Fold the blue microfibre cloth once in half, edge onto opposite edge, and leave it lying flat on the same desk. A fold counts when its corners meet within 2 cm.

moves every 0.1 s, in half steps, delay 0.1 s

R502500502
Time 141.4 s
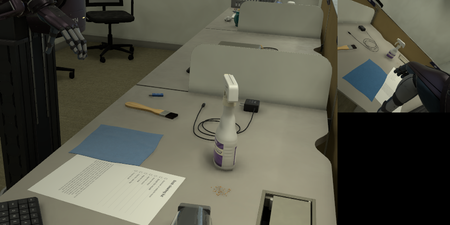C522 R437572522500600500595500470081t513490603i518589604m503590605r489590602l476588586e357559543

Rm500499500
Ri498500500m500484499r500491501l500498501
Ri496500500m500463488r500464495l502480506
Ri496500500m501452468r502446473l505455497
Ri497500500m502463463r502455456l506448474
Rm502482472l504465460
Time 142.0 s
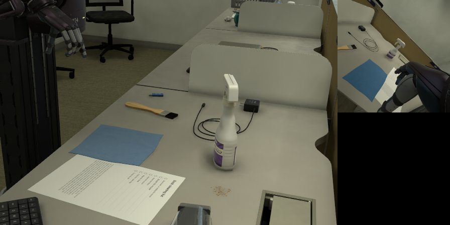C522 R437573522500600500595500470063t513490603i514589604m504541578r491537579l480545584e357559543

hold
Rm500498494l500499486
Rt500501500i500499500m500500495r500500495l500501495
R505514505t500511501i500489501
R511538511500500502500t500512501i500487501e497516504
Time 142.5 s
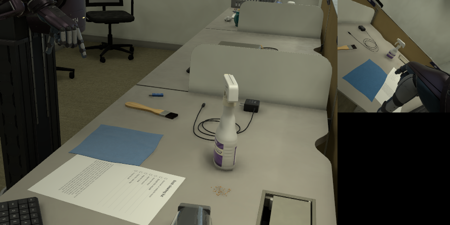C522 R437573522500600500595500470059t513490603i513588604m505536563r491533557l482533551e357559543

R520568518500500504500t500515501i500485501e500524504
R527590521500500504500t500513500i500487500e499532506
R527602521500502504500t500513500i500487500e505534505
R525604521500502504500t500504500i500496500e505534505
R522606519502500504500t500513499i500489499m500500499r500501499l501500499e507536505
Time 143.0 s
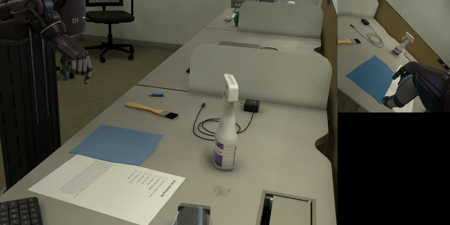C522 R443596526496600501595504469027t513512605i513565605m505537562r491533555l482533550e358566544

R520606518502500504500t500502500i500496500m500500501r500501500l501500500e509542507
R516606514t500503500e511538507
R514608512500502504500t500505499i500494499m500500501e510526503
R509594509t501519496i502482495m500500498r500500498l500500498e512514499
R504570503500500502500t500505499i500495499m500500499r500499500l500499500
